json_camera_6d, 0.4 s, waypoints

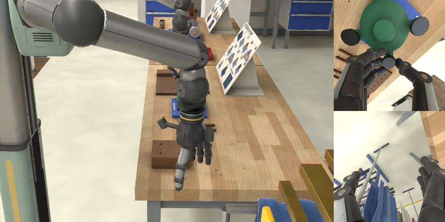R 61 154 1159, 0 90 43, 44 -39 81, 122, tips 0 -71 144, 23 69 147, 0 69 147, -23 69 147. L 56 -160 1961, -2 91 41, -85 20 -49, 22, tips 0 19 145, 23 -15 145, 0 -20 147, -23 -14 145. Base. Camera 806, 1 -91 -41
{"right": {"position": [0.061, 0.154, 1.159], "rotation": [-0.900, -0.190, 0.393, 0.437, -0.388, 0.812], "gripper": 0.122, "thumb": [0.000, -0.071, 0.144], "index": [0.023, 0.069, 0.147], "middle": [0.000, 0.069, 0.147], "ring": [-0.023, 0.069, 0.147]}, "left": {"position": [0.056, -0.160, 1.961], "rotation": [0.534, 0.354, -0.768, -0.846, 0.205, -0.493], "gripper": 0.022, "thumb": [0.000, 0.019, 0.145], "index": [0.023, -0.015, 0.145], "middle": [0.000, -0.020, 0.147], "ring": [-0.023, -0.014, 0.145]}, "base": [0.000, 0.000, 0.000]}

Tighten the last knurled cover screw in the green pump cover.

{"right": {"position": [0.061, 0.154, 1.159], "rotation": [-0.894, -0.194, 0.403, 0.448, -0.378, 0.810], "gripper": 0.122, "thumb": [0.000, -0.070, 0.145], "index": [0.023, 0.069, 0.147], "middle": [0.000, 0.069, 0.147], "ring": [-0.023, 0.069, 0.147]}, "left": {"position": [0.057, -0.161, 1.961], "rotation": [-0.323, 0.385, -0.865, -0.946, -0.138, 0.292], "gripper": 0.007, "thumb": [0.000, 0.001, 0.137], "index": [0.023, -0.010, 0.144], "middle": [0.000, -0.006, 0.143], "ring": [-0.023, -0.008, 0.143]}, "base": [0.000, 0.000, 0.000]}
